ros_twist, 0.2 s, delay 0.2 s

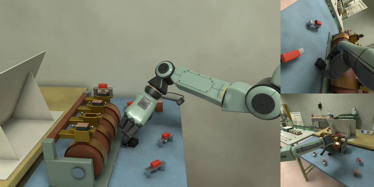R 635 -236 841, 43 -17 -89, 37 93 0, 29, tips 20 23 148, 19 90 150, 8 52 89, -13 49 80. Base. Camera 528 546 1332, 8 -92 -38, -100 -8 -1

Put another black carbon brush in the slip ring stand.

twist: {linear: {x: 0.000, y: 0.005, z: -0.037}, angular: {x: 0.00, y: 0.00, z: 0.00}}
gripper: {position: 0.029}
thumb: {thumb_x: 0.000, thumb_y: 0.000, thumb_z: 0.000}
index: {index_x: 0.000, index_y: 0.000, index_z: 0.000}
middle: {middle_x: 0.000, middle_y: 0.000, middle_z: 0.000}
ring: {ring_x: 0.000, ring_y: 0.000, ring_z: 0.000}
cmd_vel: {linear: {x: 0.000, y: 0.000}, angular: {z: 0.00}}
